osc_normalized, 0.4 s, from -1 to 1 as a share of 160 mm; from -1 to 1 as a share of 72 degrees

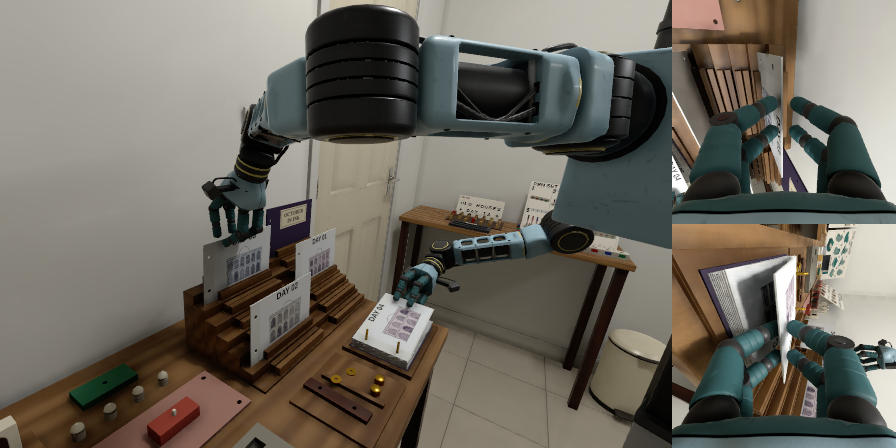R 372 122 59, -26 91 -33, -11 32 94, 3, tips 19 -9 130, 19 10 131, -19 11 130, -19 -9 130. L 506 504 239, 35 16 -92, 84 39 39, 12, tips 18 14 131, 19 -14 131, -19 -14 131, -19 14 131. Base. Camera -101 684 454, 78 -56 -28, -56 -83 8

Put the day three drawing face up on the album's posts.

[0.016, -0.044, -0.028, -0.061, -0.013, -0.004, 0.79, 0.000, -0.012, 0.006, 0.000, -0.003, -0.003, 0.000, -0.001, 0.006, 0.000, -0.010, 0.000, 0.000, -0.007, -0.026, 0.000, 0.000, 0.000, 0.97, 0.000, -0.031, -0.003, 0.000, 0.030, -0.004, 0.000, 0.029, -0.003, 0.000, -0.039, -0.001, 0.000, 0.000, 0.000]
